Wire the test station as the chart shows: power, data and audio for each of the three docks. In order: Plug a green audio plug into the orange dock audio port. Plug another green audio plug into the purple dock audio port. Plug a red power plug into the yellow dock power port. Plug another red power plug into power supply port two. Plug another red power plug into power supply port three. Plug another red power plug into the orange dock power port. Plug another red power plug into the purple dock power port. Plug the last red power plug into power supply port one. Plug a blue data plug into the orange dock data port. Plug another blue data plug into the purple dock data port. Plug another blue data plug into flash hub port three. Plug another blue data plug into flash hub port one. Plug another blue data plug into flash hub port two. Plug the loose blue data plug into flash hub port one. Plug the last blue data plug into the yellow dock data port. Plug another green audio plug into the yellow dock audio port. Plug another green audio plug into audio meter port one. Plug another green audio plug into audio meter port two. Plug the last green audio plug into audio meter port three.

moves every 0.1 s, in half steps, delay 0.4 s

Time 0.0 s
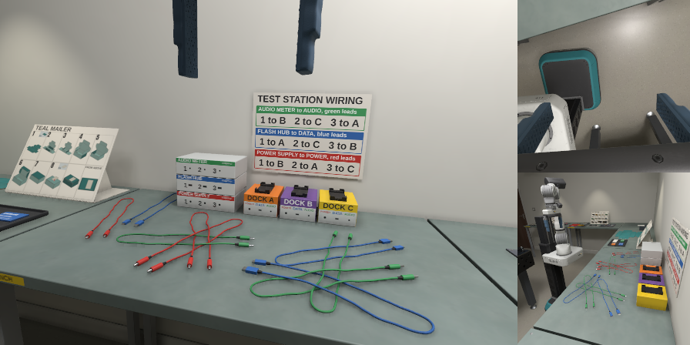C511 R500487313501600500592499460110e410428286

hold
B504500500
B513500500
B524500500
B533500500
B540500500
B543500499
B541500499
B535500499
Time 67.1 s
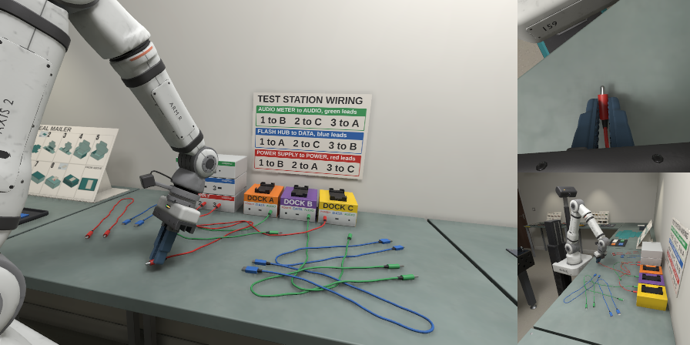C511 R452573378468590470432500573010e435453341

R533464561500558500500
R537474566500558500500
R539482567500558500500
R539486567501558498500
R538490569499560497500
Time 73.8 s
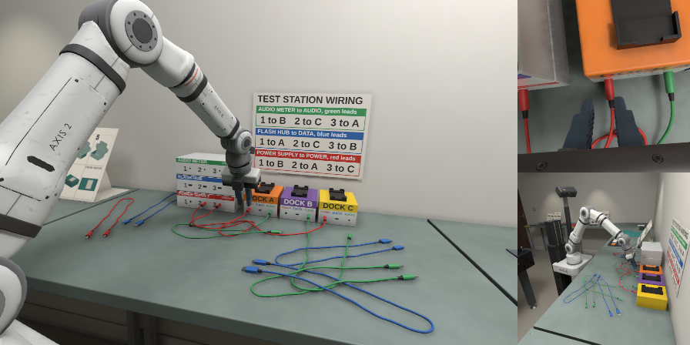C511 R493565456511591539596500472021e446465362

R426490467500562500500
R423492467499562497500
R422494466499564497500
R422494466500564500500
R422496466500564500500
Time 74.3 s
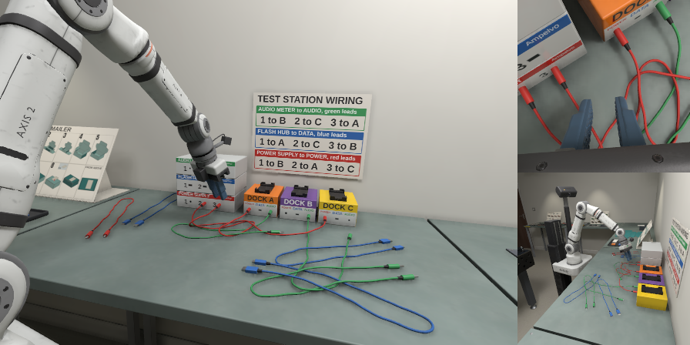C511 R474558447529591531572500431024e431457352

R419498467500564500500
R418502468500564500500
R419502467500564500500
R417502465500564500500
R417504465498562499500
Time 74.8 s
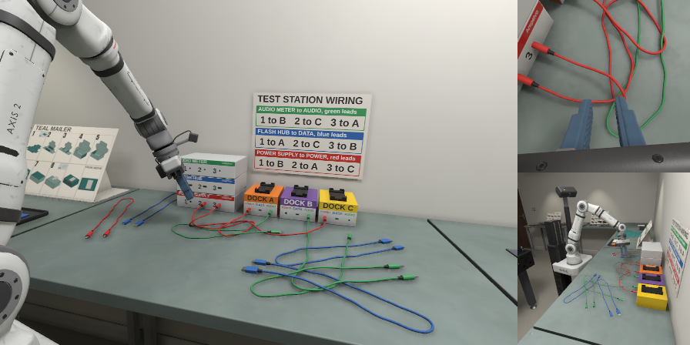C511 R453556437542590509522500402024e421456352

R416506467497562501500
R416508467499564502500
R418510468500564500500
R422512469500562500500
R429516473499558502500
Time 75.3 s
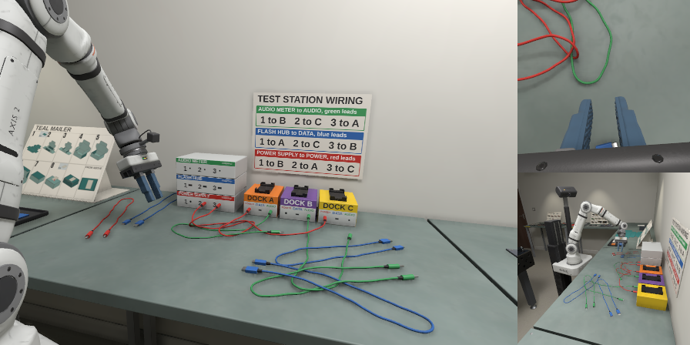C511 R430556428542589484464501407024e413458356

R443518478498548503500
R460520485499534502500
R477518491499520502500
R489514498499510502500
hold
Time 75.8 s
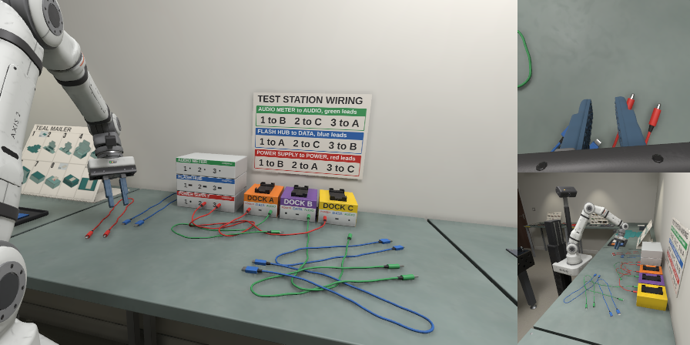C511 R409559420528589464419501441024e408461361

R500502500500502500500
hold
hold
R498508503502500501504
R494518505
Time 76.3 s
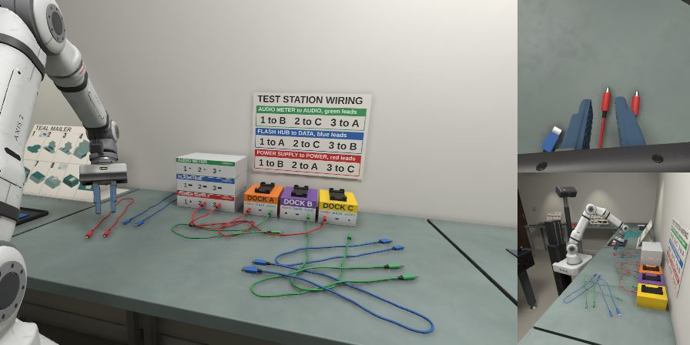C511 R403563418520589459410500457024e407462364

R494534505502502501500
R496548502
R499548494502502501500
R502540489
R503526488
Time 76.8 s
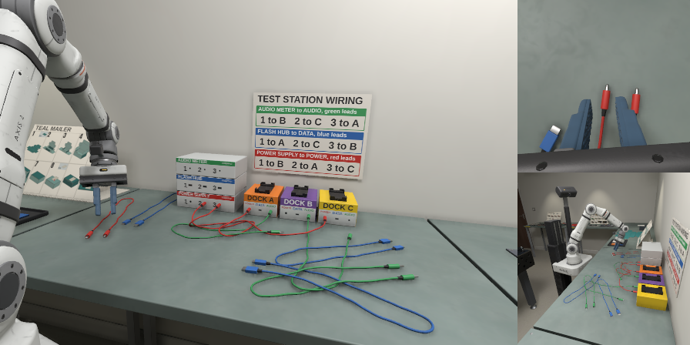C511 R402565418519589459410500457028e407463365

R504514491
R503506495
hold
R500500500
R500500500500500500472
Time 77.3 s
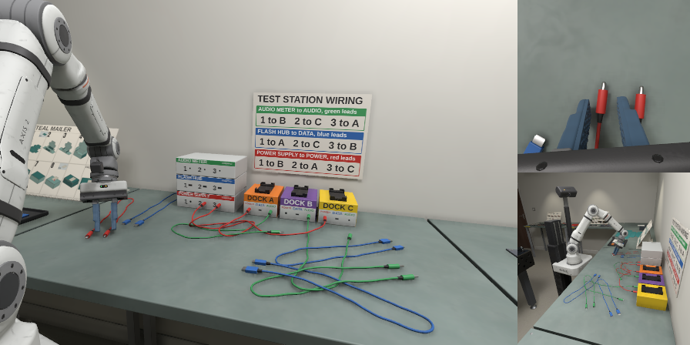C511 R402576417518590460409500459028e406465368

hold
hold
hold
hold
hold
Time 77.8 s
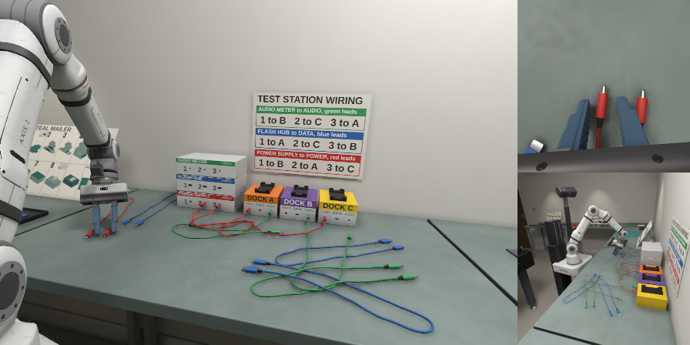C511 R403577416518590460409500459026e406465368

hold
hold
R500488500
R502474501
R513452502500498500500
R528436505500492500500
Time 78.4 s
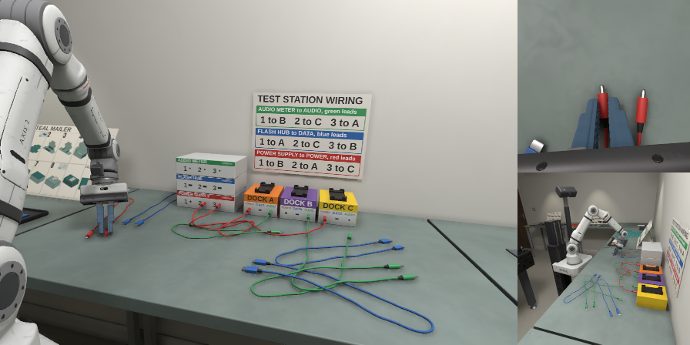C511 R403577416518590460409500459010e406465369

R551430510500480500500
R572436515500468500500
R589450519500456500500
R597462520500448500500
R601472523500444500500
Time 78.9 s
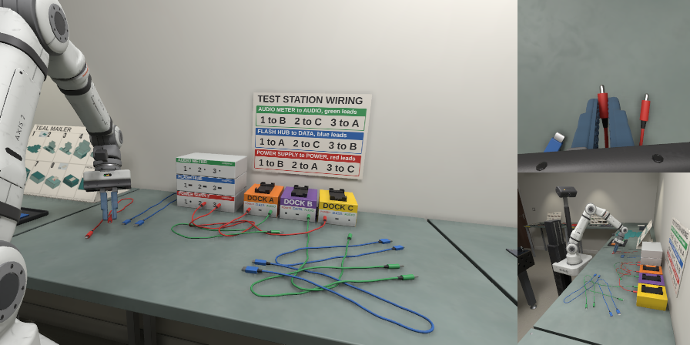C511 R407566417520590461411500454010e408462364

R604480522501442498500
R604486522501442498500
R604488522500442500500
R604492525500442500500
R604496525501442498500
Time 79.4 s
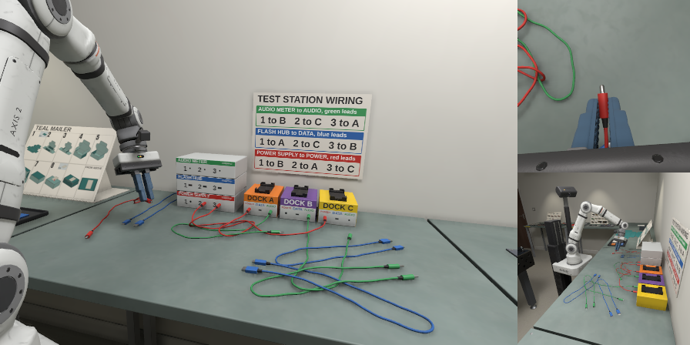C511 R432554423534590474440499420010e415458356

R602500524501442498500
R602502524502442501500
R604504525502442501500
R604506525502442501500
R601510525500442500500
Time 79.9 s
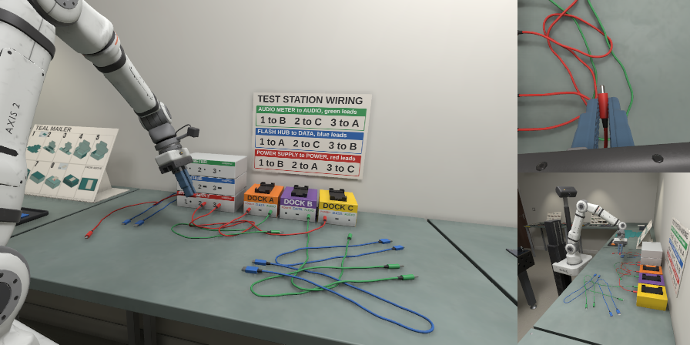C511 R461552429543590495490500401010e423455350

R601512525501442498500
R601518525503442499500
R600522524502442501500
R600528524502442501500
R596534526503444499500
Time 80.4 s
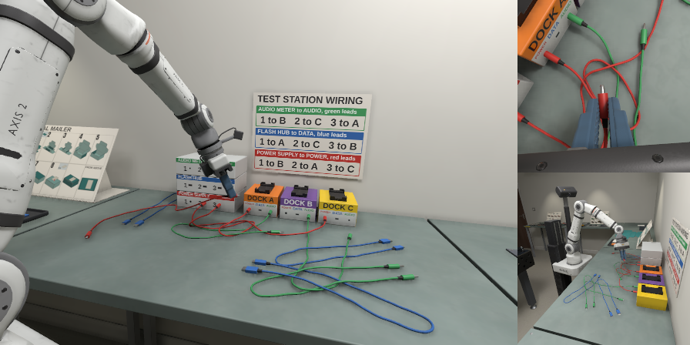C511 R489553435539590518543499410010e432455349

R586542527501444498500
R574548526500446500500
R552550523502454501500
R533546520503464499500
R514534515501478498500
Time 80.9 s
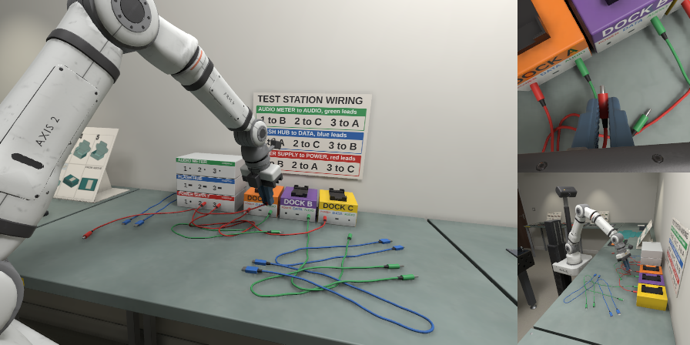C511 R516561442524590536583500444010e449462355

R506522509501488498500
hold
R500502500
hold
hold
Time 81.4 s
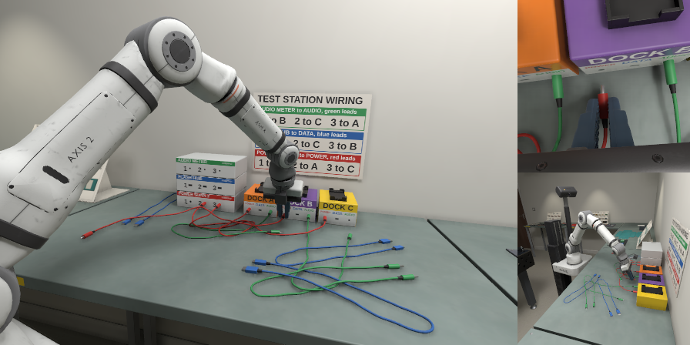C511 R527572447511590542597500474010e464474362

R501498503
R501498506
R503500507
R504498508
R504498508
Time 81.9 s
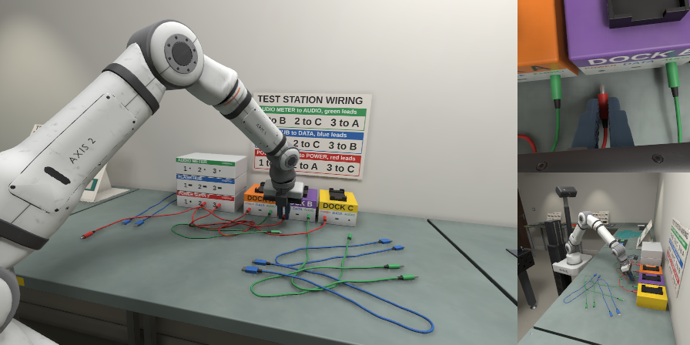C511 R527573447511590542597500475010e464474363

R502500508
R502500508
R502498508
R502500508
R502500508
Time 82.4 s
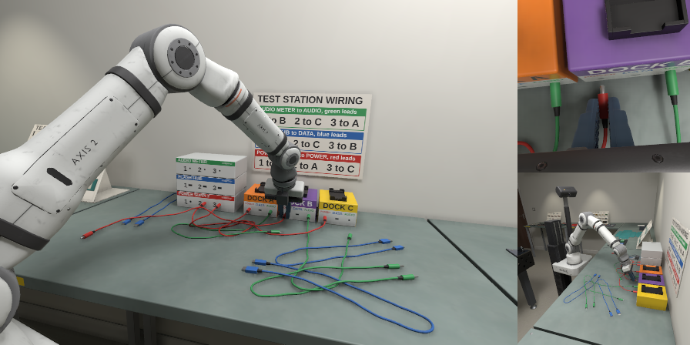C511 R528573449511590542597500475010e465476364

R503500509
R504500512
R503500514
R503500517
R505500518
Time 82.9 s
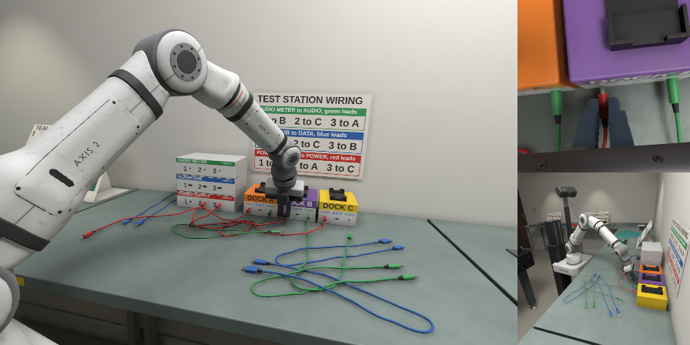C511 R528573451510590542597500475010e465477365

R505500521
R505500521
R503500514
R502500511
R502500508
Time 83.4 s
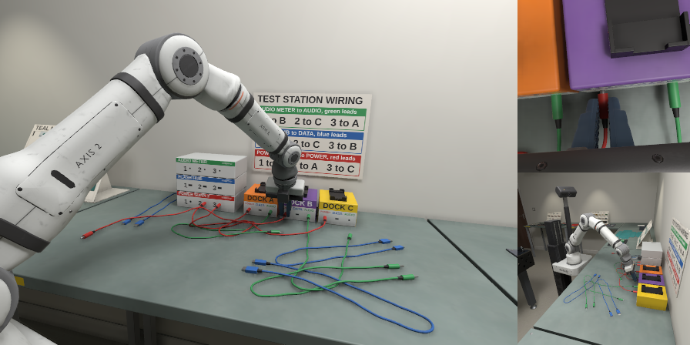C511 R528573452510591541597501475010e466478367

R501500503
R500500500
R499500497
hold
hold
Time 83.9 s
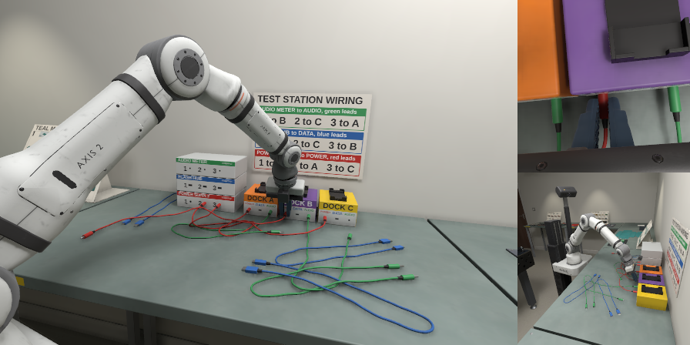C511 R528573453510591541597500475010e466478367

R499500497499500502511
hold
hold
hold
hold
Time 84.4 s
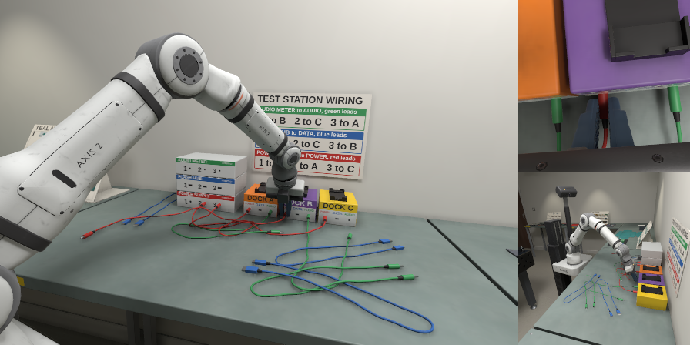C511 R528573453511590542597500475010e466478366

hold
hold
hold
R499494497
R497486493
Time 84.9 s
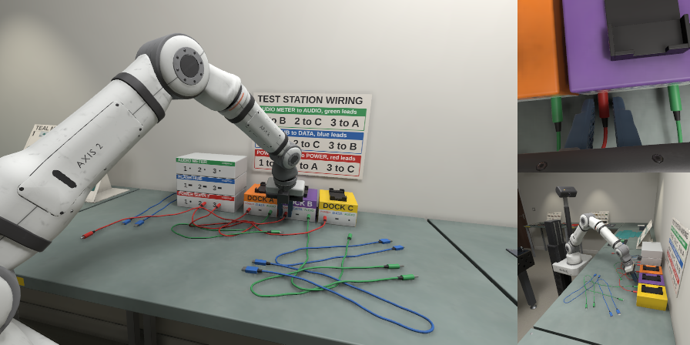C511 R528573453510590542597501475021e466478366

R487474487501498498500
R473460479500494500500
R455454474500486500503
R437458472500474500500
R421466473500460500500
R413474475500450500500
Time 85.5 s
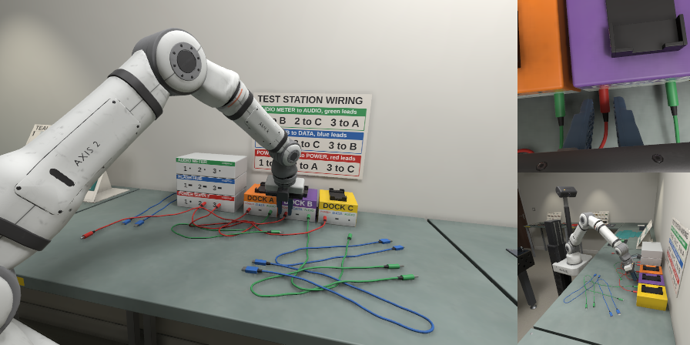C511 R527570451510590542597500476021e464476365

R412482476502444501500
R412486476501440503500
R411488478499438502500
R408490479500438500500
R408494479501440503500
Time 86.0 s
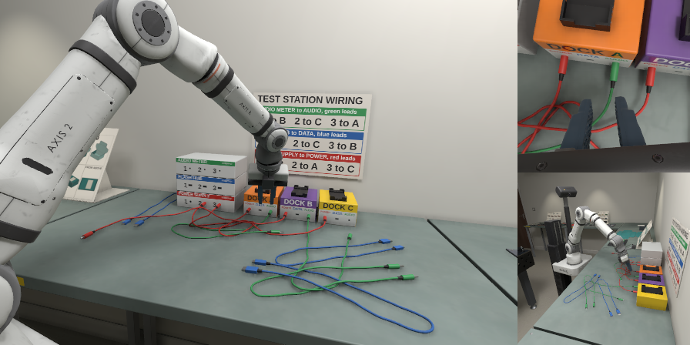C511 R509560444498590544600500504024e455465356

R411494478501440503500
R411496478501440503500
R409496477500440500500
R410496475500440500500
R410498475499440502500
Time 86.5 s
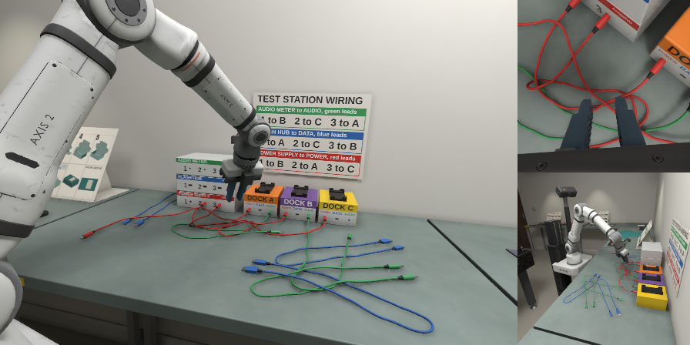C511 R485557438475590536582500557024e448461352

R412498476501440503500
R412500476501440503500
R412500476499442502500
R414500478499442502500
R414500478499440502500
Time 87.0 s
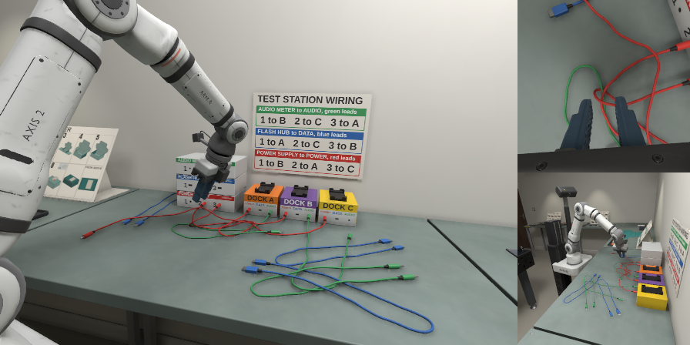C511 R460556432459590517538500592024e441459352

R415502476502440501500
R415504476502442501500
R412504476499442502500
R414504478499442502500
R415506479499442502500
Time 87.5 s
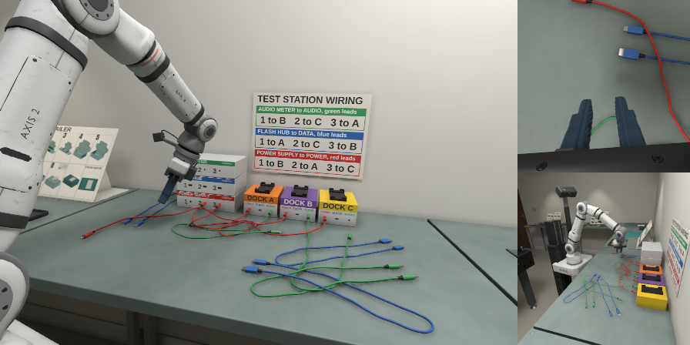C511 R436556426456589492482501598024e433458355

R418508478499442502500
R421510480500442500500
R431512480500450500500
R446516483499460502500
R463516490501472503500
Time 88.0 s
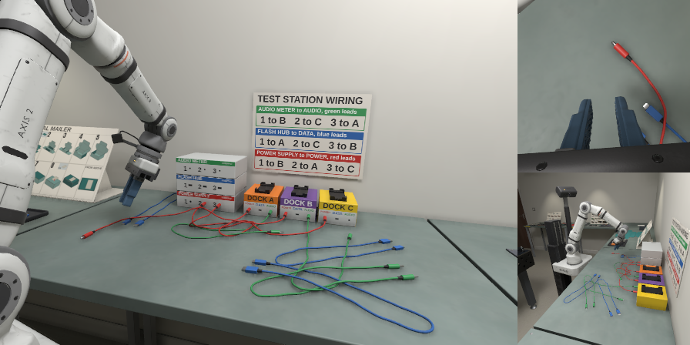C511 R412558420467589469433500574024e423458358

R481514497502484501500
R492510497500494500500
hold
hold
hold
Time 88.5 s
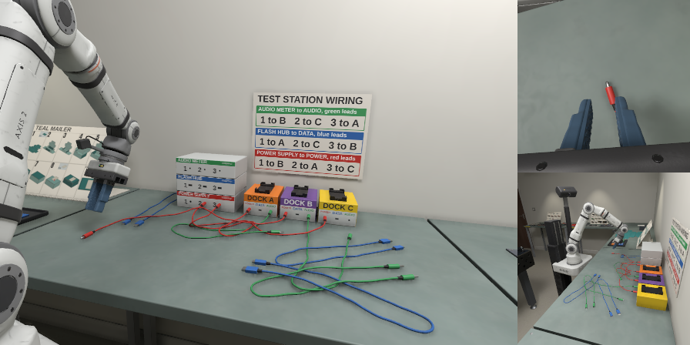C511 R395562416482589458408500539024e413460361

R498508503500494500500
R496520507502486501500
R492536504503480499500
R492546502503478499500
R492548494500482500500
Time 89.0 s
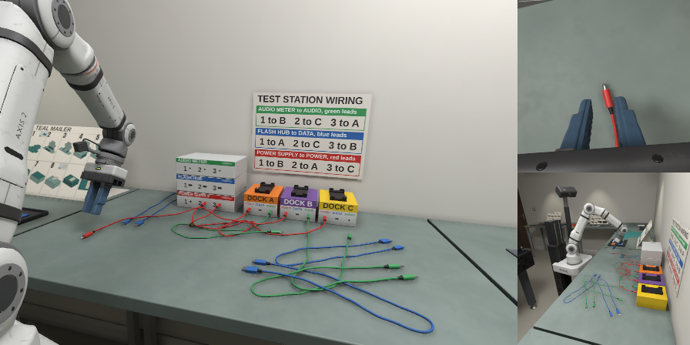C511 R394563415484589457407500536024e412461362

R493542488500490500500
R497526486
R500514490
hold
R498502499
